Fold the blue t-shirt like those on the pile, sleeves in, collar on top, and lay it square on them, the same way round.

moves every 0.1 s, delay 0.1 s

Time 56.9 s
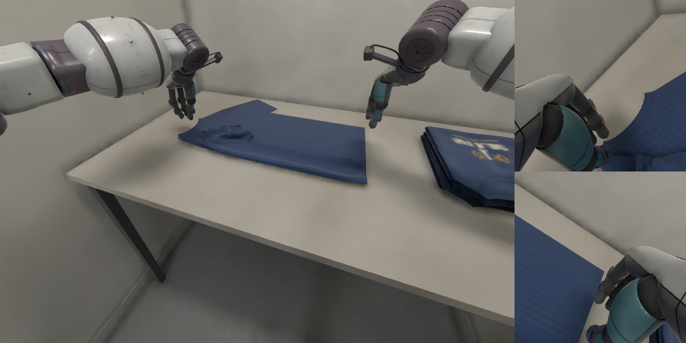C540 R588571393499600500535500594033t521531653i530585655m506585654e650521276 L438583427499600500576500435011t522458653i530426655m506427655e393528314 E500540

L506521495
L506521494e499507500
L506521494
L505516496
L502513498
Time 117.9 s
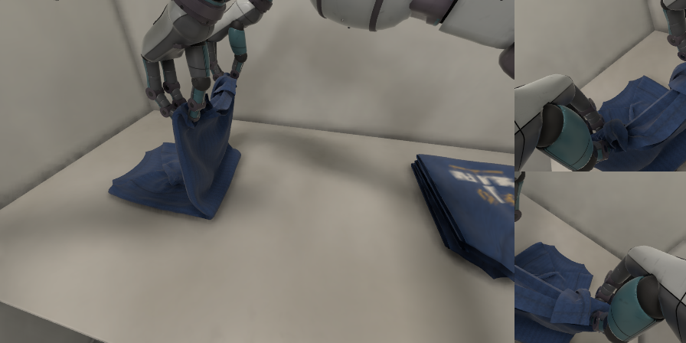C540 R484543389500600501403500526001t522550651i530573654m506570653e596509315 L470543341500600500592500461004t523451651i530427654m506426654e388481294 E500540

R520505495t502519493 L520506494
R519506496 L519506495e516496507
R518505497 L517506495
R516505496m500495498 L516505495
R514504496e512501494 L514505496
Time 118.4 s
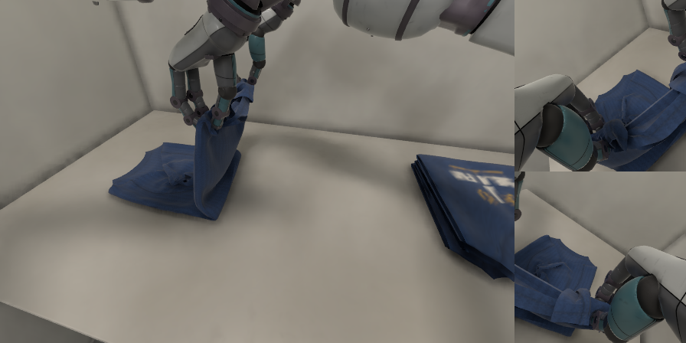C540 R495546387500600500403500526001t522550652i530573654m506570653e605512312 L481546338500600500592500461004t523451651i530427654m506426654e397480298 E500540

R508503498 L509504498
R503501499
hold
R499500500
hold
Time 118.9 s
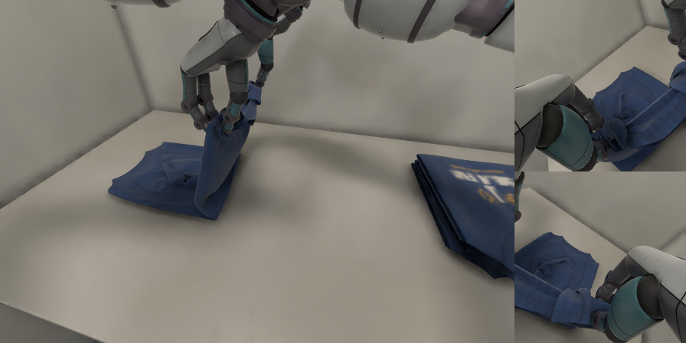C540 R498547385500600500403500526000t522550652i530573654m506569653e609512310 L485547337500600500592500461004t523451651i530427654m506426654e401479300 E500540

hold
hold
hold
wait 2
R495500501 L496499499
R490500503 L492499499
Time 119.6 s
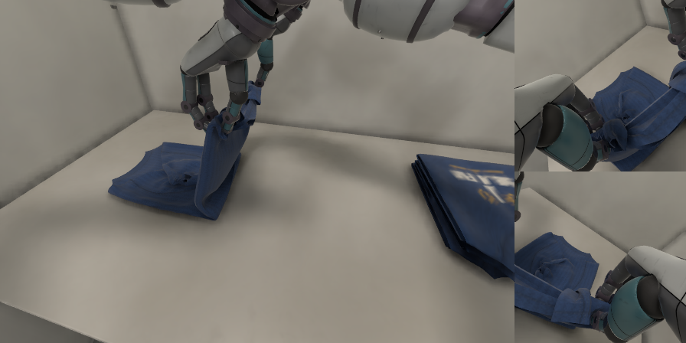C540 R498547386500600500403500526000t522550652i530573654m506569653e608512310 L485547337500600500592500461004t523451651i530427654m506426654e401480300 E500540

R486501504499500500500 L488499501501500500500
R485501504 L486500503
R485501504 L485500505
R485501504e487497505 L484500505e486501493
R484501504e486496505 L483501505
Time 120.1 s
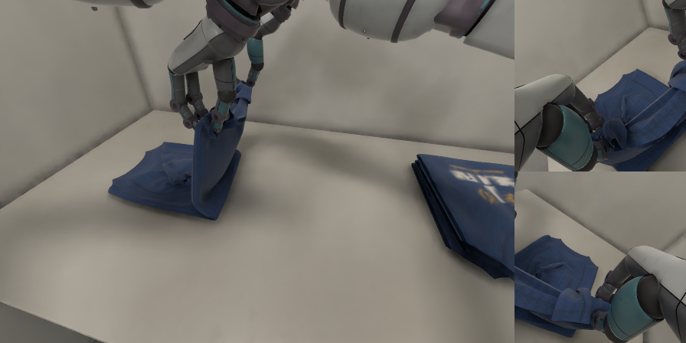C540 R492547387500600499403500526000t522550652i530573654m506569653e603512313 L479546338500600501592500461004t523451651i530427654m506426654e396481298 E500540

R482500504e486498505 L483502505
R481501505501500500500e484498506 L482503505
R481501506 L481502506
R481504506 L480504505
R480504506 L480504505
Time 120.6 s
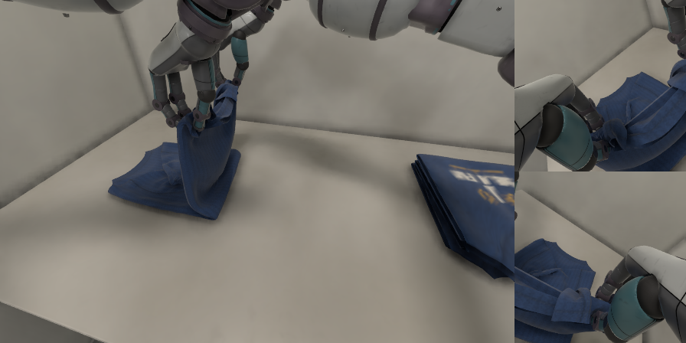C540 R483548390500600500404500526000t522550652i530573654m506569653e595510316 L470547340500600500592500461004t523451651i530427654m506426654e388483294 E500540

R480507506 L480506505
R480509506 L479507505
R480509506e482502506 L479509505e483506491
R479509505e482501505 L479510505
R479510505e482503505 L479510505
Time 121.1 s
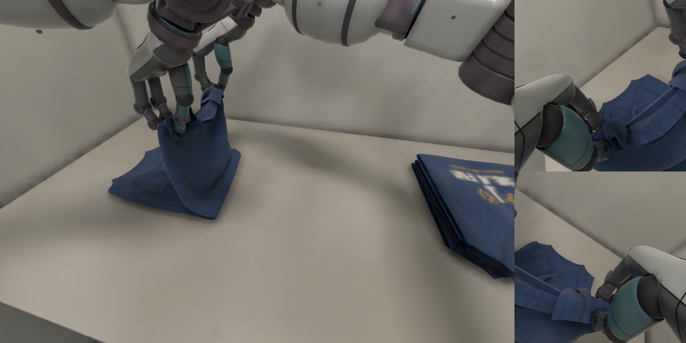C540 R472551393500600499404500526000t522550652i530573654m506569653e585512320 L459551343500600500592500461004t523451651i530427654m506426654e379487291 E500540

R479513506e481507506 L479512505
R480513506e481506506 L479512506
R480514505e483507505 L480514505
R481516504e483507505 L480516504
R481515504e483506504 L481516505
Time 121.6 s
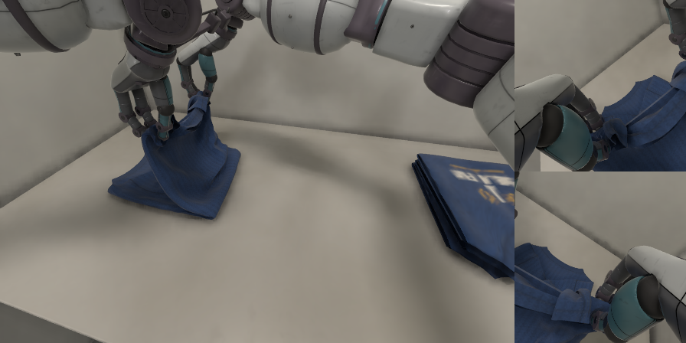C540 R462558396500600499404500526000t522550652i530573654m506569653e575515323 L448557346500600500592500461004t523451651i530427654m506426654e371492287 E500540

R482518504e484510504 L482519504
R483517505e484509504 L483517506
R484518504e486509503 L485518505
R485518503e486508503 L487518504
R486518503e486509503 L488518503
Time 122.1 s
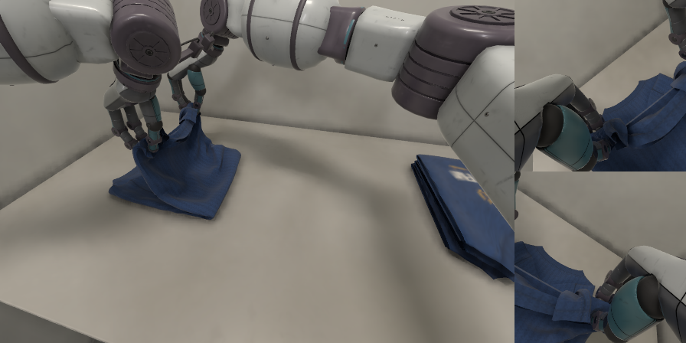C540 R452567398500600500404500526000t522550652i530573654m506569653e566520325 L439566349500600500592500461004t523451651i530427654m506426654e365498284 E500540

R487517504e488509502 L488517504
R489520502e489511503 L489519503
R490519503e491510502 L489519502
R491517503e491509502 L491519502
R492519501e492511502 L492519501
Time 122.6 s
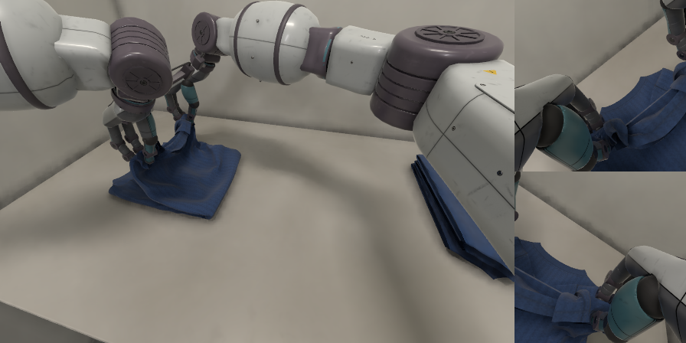C540 R446576400500600500404500526000t522550652i530573654m506569653e560525326 L433576350500600500592500461004t523451651i530427654m506426654e361504282 E500540

R494518501e495509501 L493518502
R495517502 L493518501
R495517502 L494517501
R495517501 L495515501
R496515501 L496514501
